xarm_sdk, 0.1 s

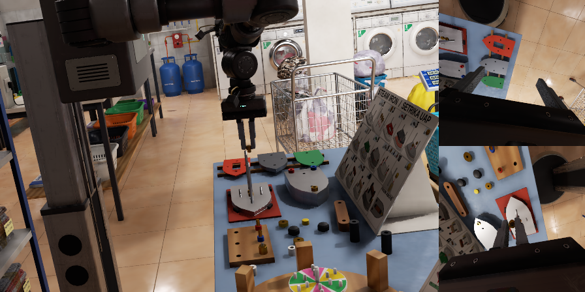R 378 -57 200, 0 -1 -100, -99 14 0, 14. L 359 398 327, 0 0 -100, 0 100 0, 110. Base. Camera 329 -1345 582, -2 96 -28, 99 -2 -12
right.set_servo_cartesian([378.3, -56.6, 199.8, -179.9, -0.4, -97.8])
right.set_gripper_position(105)
left.set_servo_cartesian([358.6, 398.4, 327.2, 179.9, 0.0, 180.0])
left.set_gripper_position(850)
base.move(0.0, 0.0, 0.0)

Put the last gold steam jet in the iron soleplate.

right.set_servo_cartesian([374.8, -10.9, 170.8, -180.1, -0.2, -92.2])
right.set_gripper_position(68)
left.set_servo_cartesian([358.4, 398.9, 326.9, 180.0, 0.0, 180.0])
